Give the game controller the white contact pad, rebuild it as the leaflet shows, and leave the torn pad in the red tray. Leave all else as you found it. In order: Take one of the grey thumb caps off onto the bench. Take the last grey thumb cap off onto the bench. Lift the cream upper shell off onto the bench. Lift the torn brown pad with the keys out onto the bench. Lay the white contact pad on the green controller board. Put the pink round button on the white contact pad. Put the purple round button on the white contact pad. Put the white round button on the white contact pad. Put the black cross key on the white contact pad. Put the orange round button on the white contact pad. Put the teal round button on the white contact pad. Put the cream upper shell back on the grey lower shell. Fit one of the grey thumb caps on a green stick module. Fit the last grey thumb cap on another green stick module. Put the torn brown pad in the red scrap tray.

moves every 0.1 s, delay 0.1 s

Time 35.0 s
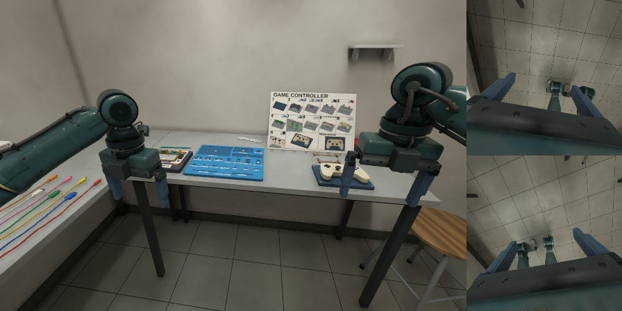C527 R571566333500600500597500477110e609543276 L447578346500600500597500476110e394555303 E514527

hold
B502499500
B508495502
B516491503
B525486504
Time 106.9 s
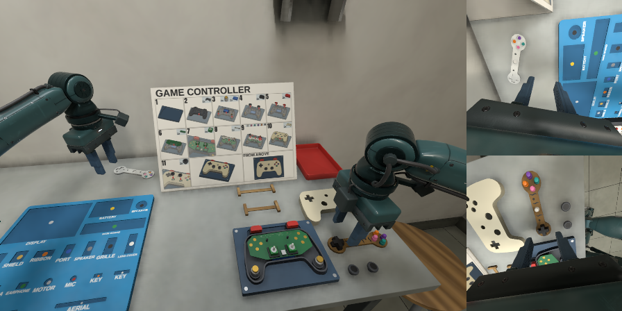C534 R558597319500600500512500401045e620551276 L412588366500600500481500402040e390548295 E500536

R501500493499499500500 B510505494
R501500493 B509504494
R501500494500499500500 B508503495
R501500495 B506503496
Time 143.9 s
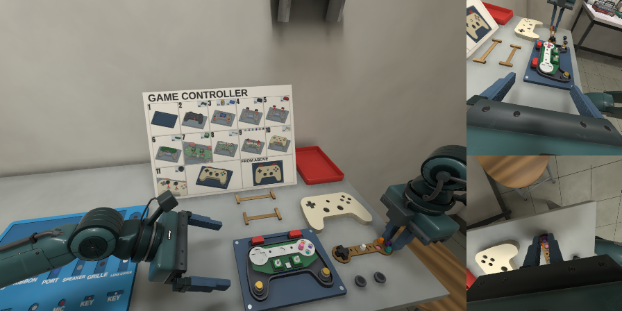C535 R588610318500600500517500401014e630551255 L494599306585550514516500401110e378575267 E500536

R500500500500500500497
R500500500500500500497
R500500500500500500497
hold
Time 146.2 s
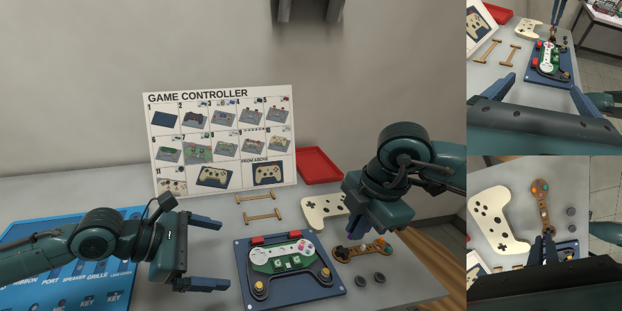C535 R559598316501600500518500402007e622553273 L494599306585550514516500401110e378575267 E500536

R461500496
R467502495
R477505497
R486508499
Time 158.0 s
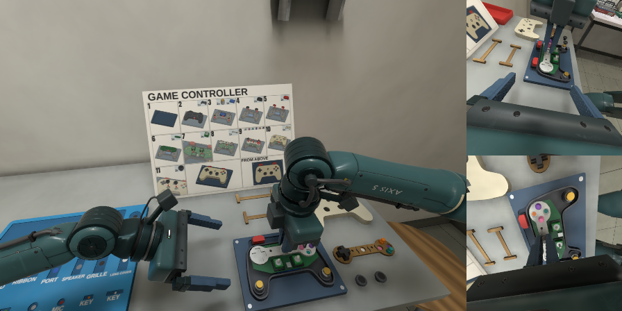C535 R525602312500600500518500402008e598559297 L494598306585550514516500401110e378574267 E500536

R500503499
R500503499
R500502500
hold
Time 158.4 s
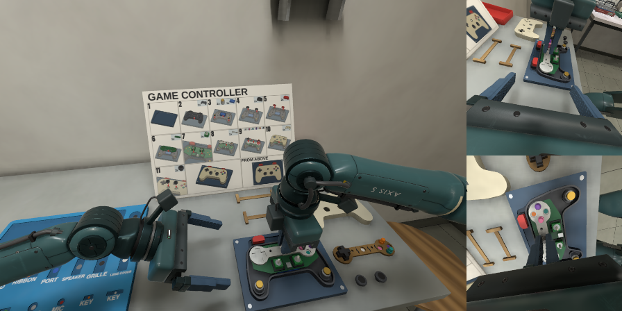C535 R525603311500600500518500402008e598560297 L494598306585550514516500401110e378574267 E500536

R500503500
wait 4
R500503500499500500508
hold
hold
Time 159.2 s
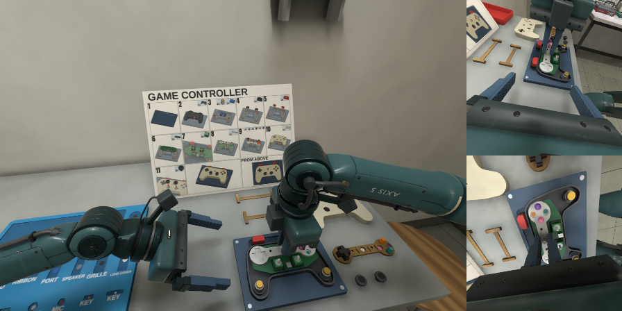C535 R525604312500600499518499402016e598560297 L494598306585550514516500401110e378574267 E500536

hold
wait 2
R500496500
R500492500
R501489500
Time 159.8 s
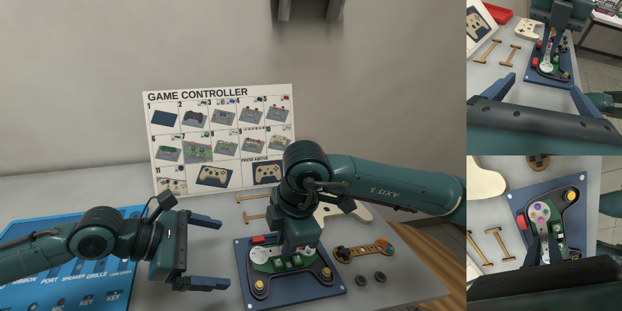C535 R525604311500600499518499402016e598560297 L494598306585550514516500401110e378574267 E500536

R504488500501500500509
R515487501
R528489502500500500514
R537495502
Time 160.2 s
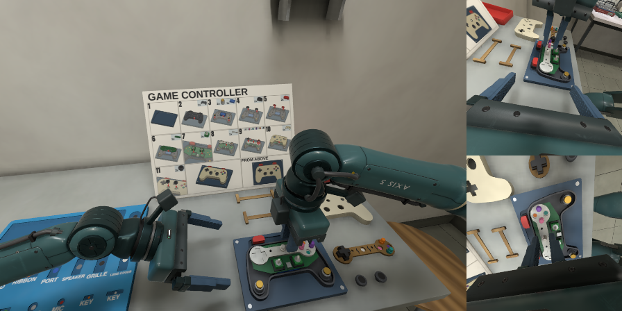C535 R528598312500600500518500402024e600557296 L494598306585550514516500401110e378574267 E500536

R541502501499500500504
R542505502
R542505502500501500500
R536507502e522493471
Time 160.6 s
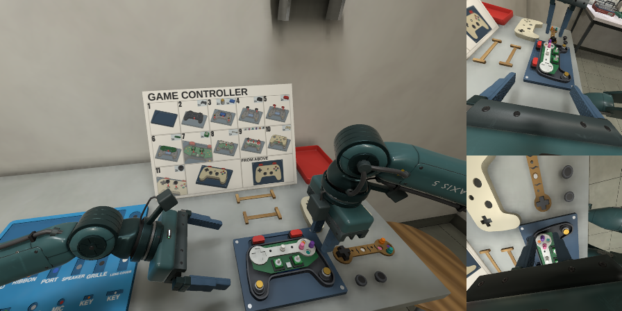C535 R545598312500600499518499402034e614555284 L494598306585550514516500401110e378574267 E500536

R528510501
R518514501
R510516500500500499505
R504513500
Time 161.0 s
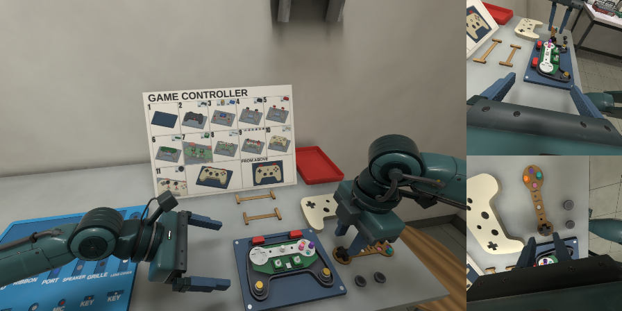C535 R558603313500600500517500401034e622554273 L494599306585550514516501401110e378575267 E500536

R500508500
R499504500500500500497
hold
hold
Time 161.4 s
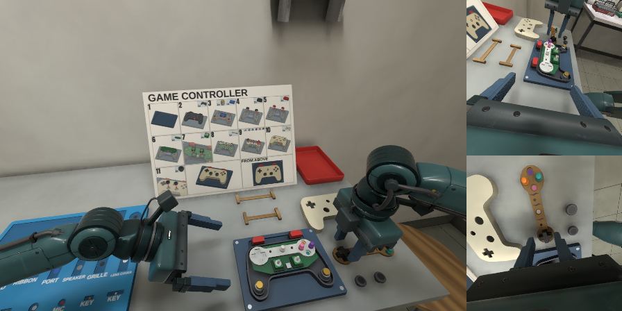C535 R559607313500600500517500402036e622556272 L494598306585550514516500401110e378575267 E500536

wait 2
R500501499
R500502499
R500504500
R499505500
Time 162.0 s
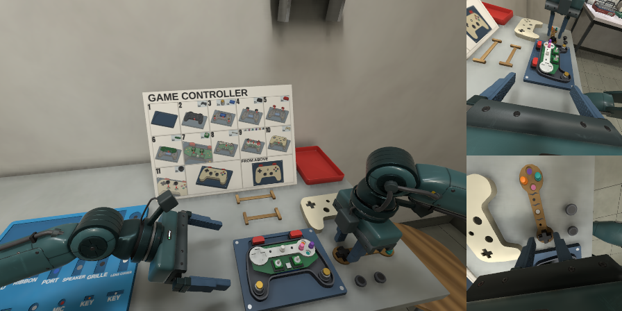C535 R559608313500600500517500402036e622556272 L494598306585550514516500401110e378575267 E500536

R499505500
R500504500
R500502500
hold
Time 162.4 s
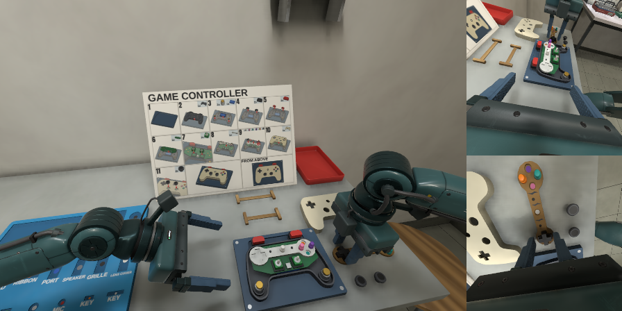C535 R558610313500600500517500402036e622556272 L494598306585550514516500401110e378575267 E500536

hold
R500500500500500500497
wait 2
R500500500500500500497
hold
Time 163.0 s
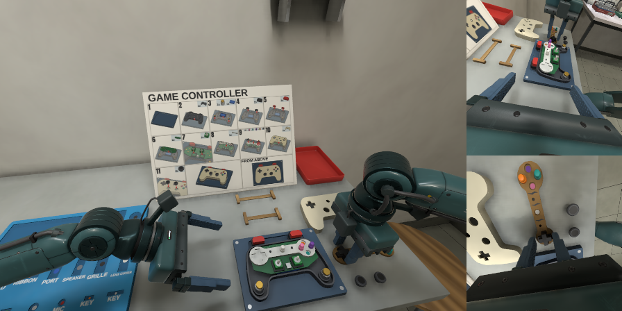C535 R558610313500600500517500402033e622557272 L494598306585550514516500401110e378575267 E500536

R500500500500500500497
hold
R500500500500500500497
hold
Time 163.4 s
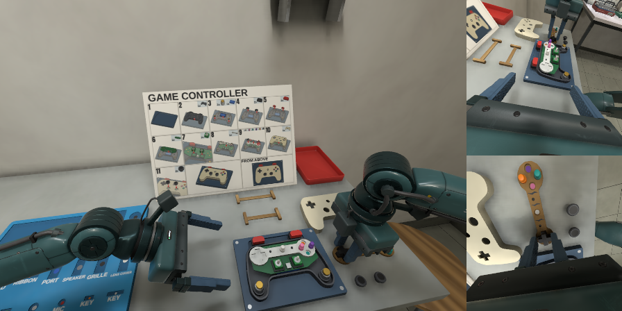C535 R558610313500600500517500402027e622557272 L494598306585550514516500401110e378575267 E500536

R500500500500500500497
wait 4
R500498499
R500495499
R500491500
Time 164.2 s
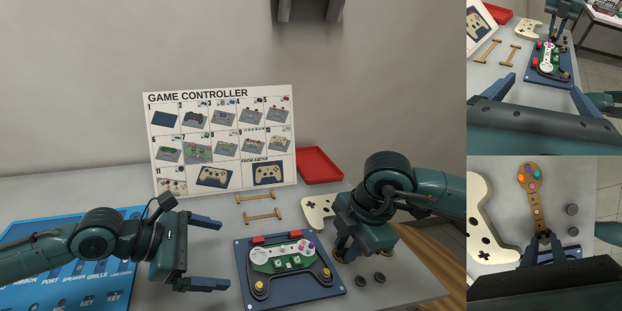C535 R558609312500600500517500402024e622556272 L494598306585550514516500401110e378575267 E500536

R500488501
R497483500
R492480499
R483481498
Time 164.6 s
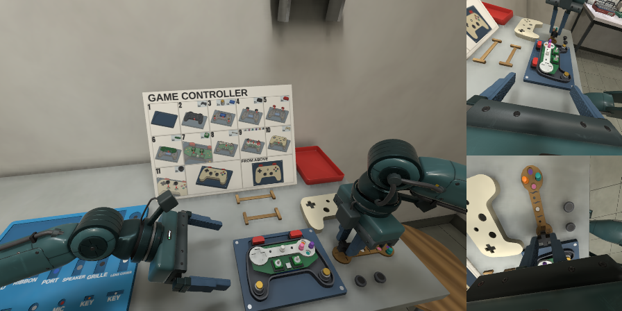C535 R557602312500600500517500401024e621554274 L493598306585550514516500401110e378575267 E500536

R474484498
R465489498
R459495498
R457499496
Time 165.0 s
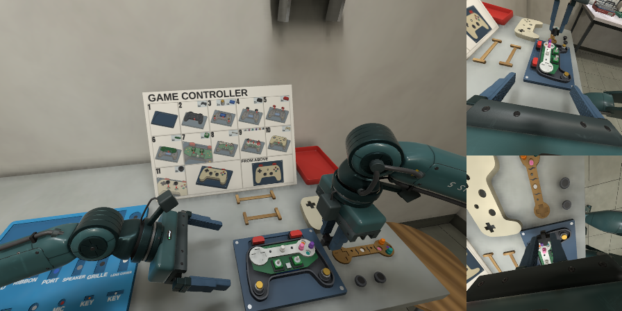C535 R545597312501600500517500402024e615555282 L494598306585550514516500401110e378575267 E500536

R456500496e467502531
R456499495e466493529
R458498494500499501500e466488526
R462500495
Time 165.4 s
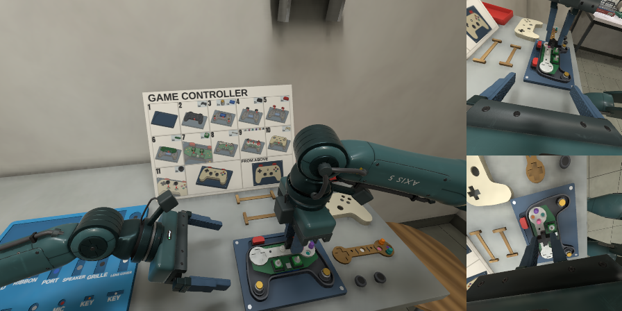C535 R523596309501600500518500402024e596553299 L494599306585550514516501401110e378575267 E500536

R468503497
R477505498
R486508498
R494510500500500500500
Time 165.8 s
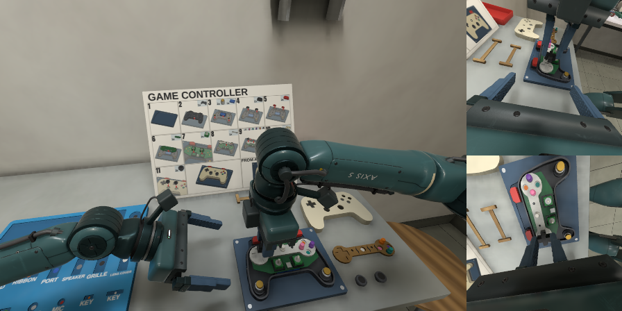C535 R512598308500600499518499402024e587554304 L494598306585550514516500401110e378574267 E500536

R499509501
R500507500
R500506500
hold
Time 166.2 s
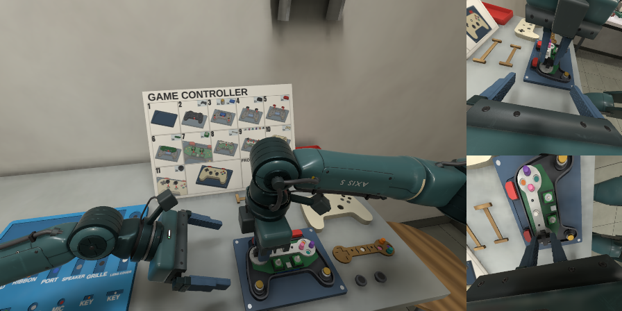C535 R512601308500600500518499402024e586555304 L494598306585550514516500401110e378574267 E500536

hold
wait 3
R499500501
hold
R499501501
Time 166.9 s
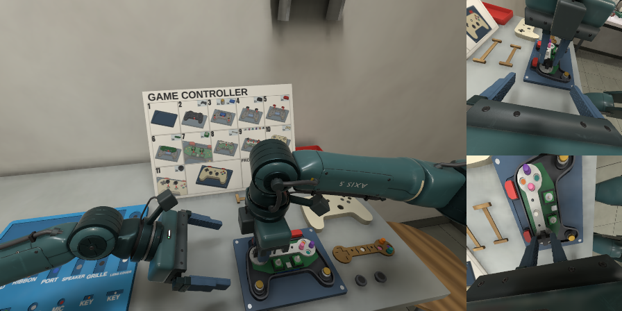C535 R512602308500600500518500402024e586556304 L494598306585550514516500401110e378574267 E500536

hold
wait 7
R500501500
R500502500
R500502500
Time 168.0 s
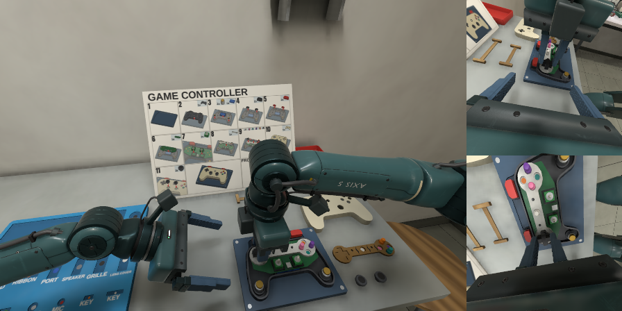C535 R512602309500600500518500402024e586556304 L494598306585550514516500401110e378574267 E500536

R500502500
R500503499
R500504499
R500505499
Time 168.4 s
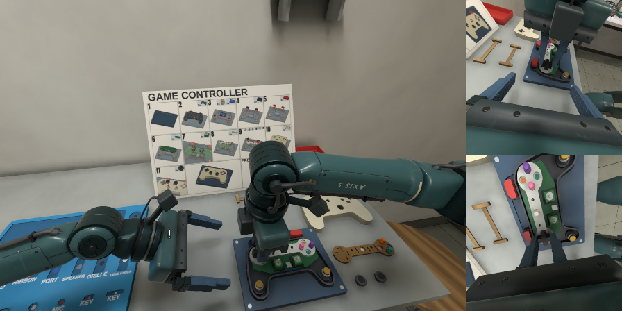C535 R512602309500600500518500402024e586556304 L494598306585550514516501401110e378574267 E500536

hold
hold
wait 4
R499502500
R499501501
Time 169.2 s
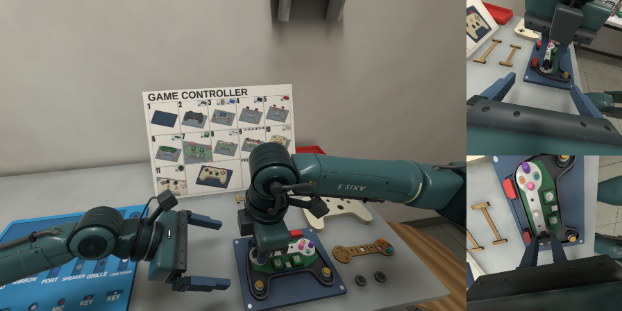C535 R512603308500600500518500402024e586556304 L494598306585550514516500401110e378574267 E500536

R498502501
R498504500
R499504500
hold
hold
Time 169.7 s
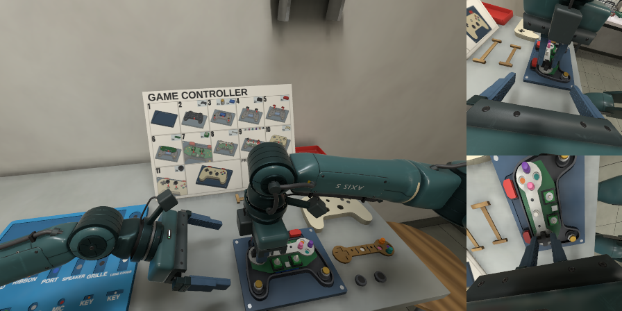C535 R511603309500600500518500402024e586556304 L494598306585550514516501401110e378574267 E500536

hold
hold
R500503500
R500502500500500500509
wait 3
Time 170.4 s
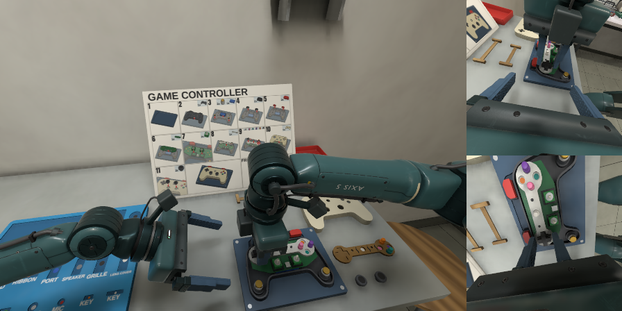C535 R511603309500600500518500402033e586557304 L494598306585550514516500401110e378574267 E500536

R500499500
hold
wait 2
R500496500
R501492501500500500503
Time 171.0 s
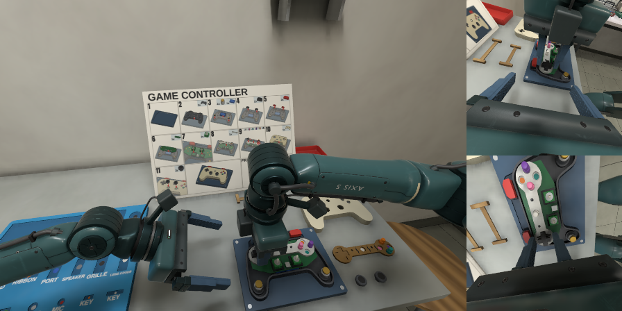C535 R511603309500600500518500402033e586557304 L494598306585550514516500401110e378574267 E500536

R505488501
R510486501500499500497
R517488502500496500497
R524492503500492500500
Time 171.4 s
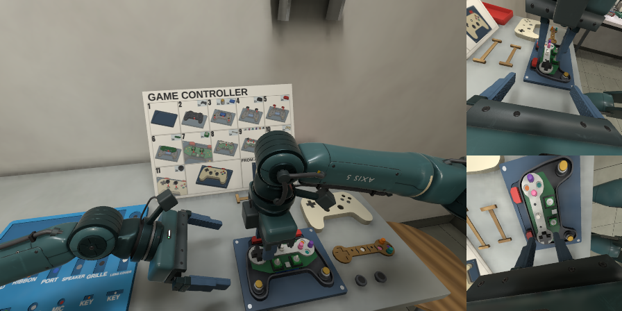C535 R514598309500600500520500402031e588554304 L494598306585550514516500401110e378574267 E500536

R527497504500487500497
R526500504499484500500
R526501504499483500497
R526501505500482500500
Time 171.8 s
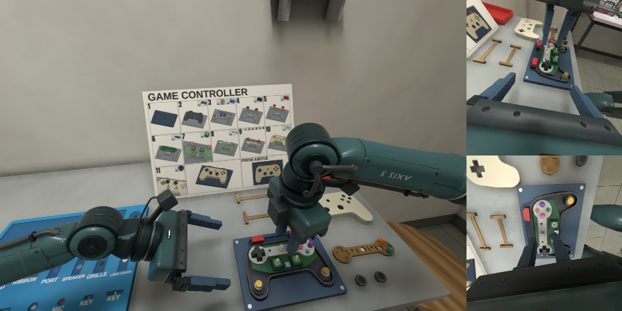C535 R526596311500600500539500408028e598553298 L494598306585550514516500401110e378574267 E500536

R525501505500482499500
R525501505500482499497
R526502505500482500500
R526502505500483500500
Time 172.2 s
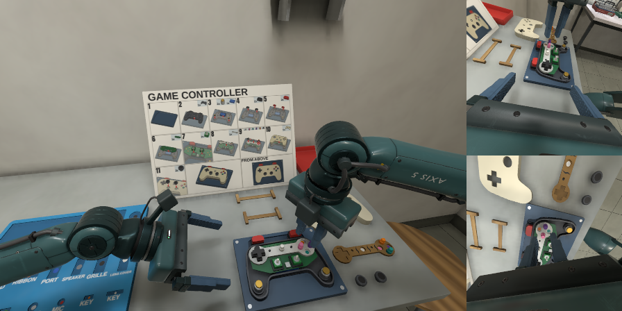C535 R537597313500600500563500422025e607552291 L494598306585550514516500401110e378574267 E500536

R525501505500483500500
R524501504500482500497
R524500503500482500507
R525500504500482500500
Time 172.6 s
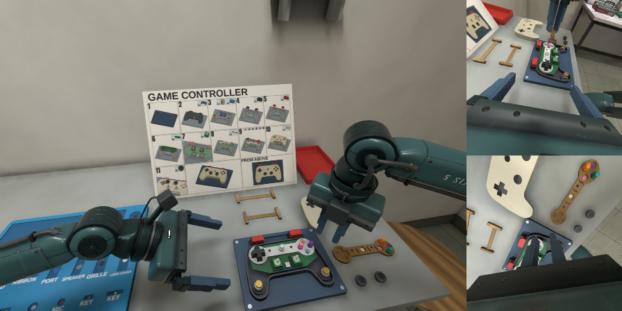C535 R548597315500600500581500442022e615551283 L494598306585550514516500401110e378574267 E500536

R526500505500482499500e514493482
R527501505500482499500
R527501505501483500500
R527502504500483500497
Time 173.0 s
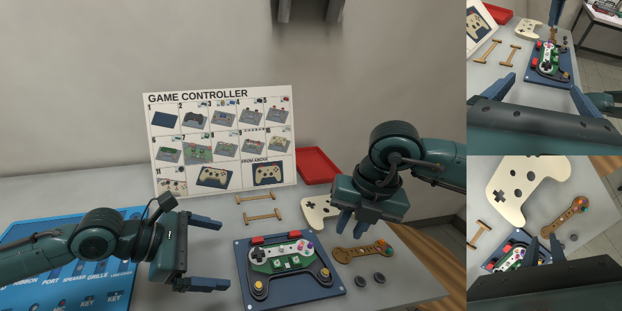C535 R560598317500600500594500466022e621550275 L494599306585550514516501401110e378575267 E500536

R527500505500482500500
R527500506500482500500
R528501505500482500500
R527504503500483500500
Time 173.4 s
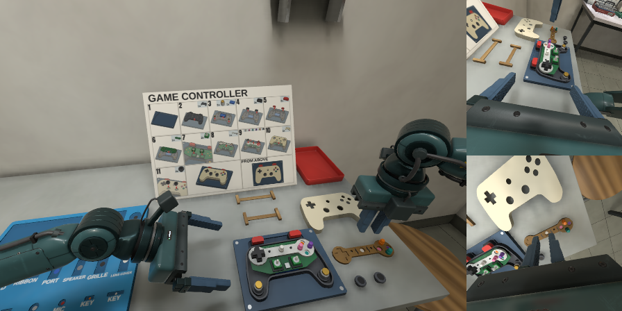C535 R572599319500600500600500493019e625549267 L494599306585550514516500401110e378575267 E500536

R525509503500485499500
R521514503500487499503
R513515503500491500500
R506514502500495500497
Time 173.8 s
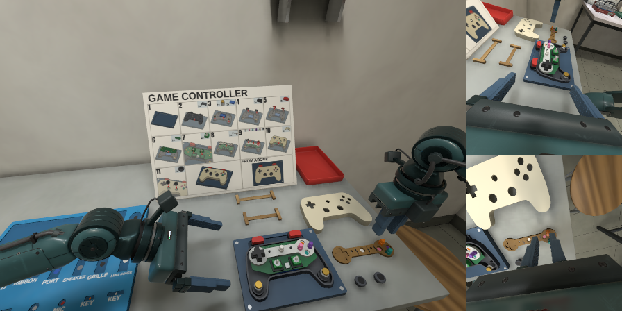C535 R582603320500600500599500514022e628549261 L494599306585550514516500401110e378575267 E500536

R503511501
R501508499
R500505499
hold
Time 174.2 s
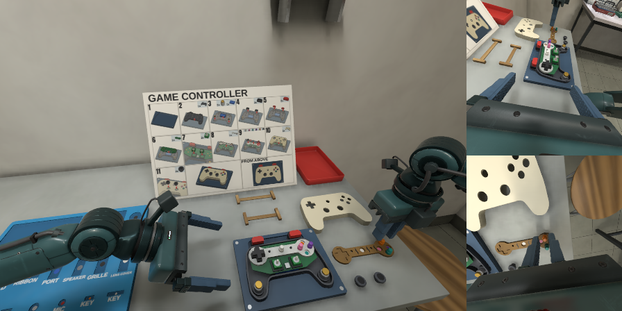C535 R583608320500600500599500517019e628550260 L494599306585550514516500401110e378575267 E500536

hold
R500499500500500500503
hold
R500500500500500500497
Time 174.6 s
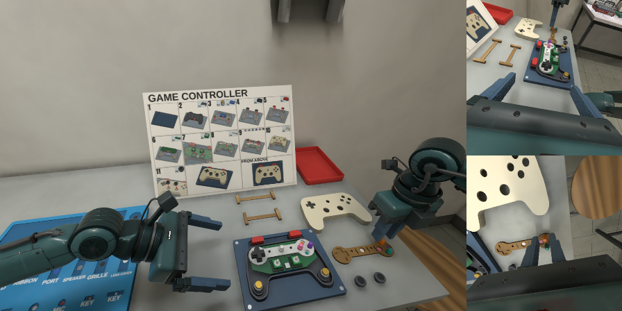C535 R583608320500600500599500517022e628550260 L494599306585550514516500401110e378575267 E500536

hold
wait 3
R499501500
R499502500500500500503
R499503500
